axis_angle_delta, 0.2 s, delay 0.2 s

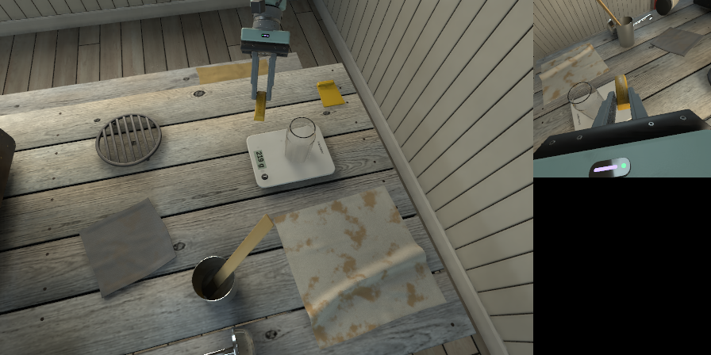R 496 -169 170, -25 -75 -61, -95 31 1, 24. Camera 370 -664 726, 14 44 -89, 97 -24 3

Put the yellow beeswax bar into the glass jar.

position: 5.2 -1.4 2.8; rotation: 0.87 -0.35 -0.34 8.6; gripper: 1.8
